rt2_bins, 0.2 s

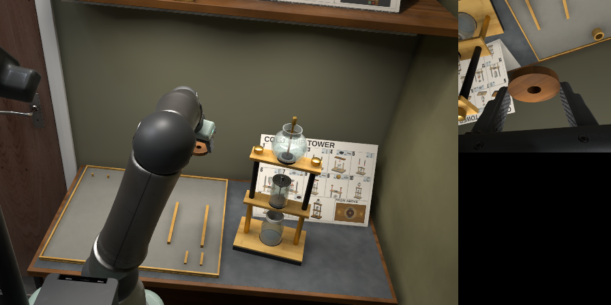R 472 -143 1186, 48 -16 -87, 32 95 0, 57. Base. Camera -553 -210 1910, 81 -2 -59, 4 -100 8

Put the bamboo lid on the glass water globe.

0 126 108 151 128 128 120 137 128 128 128
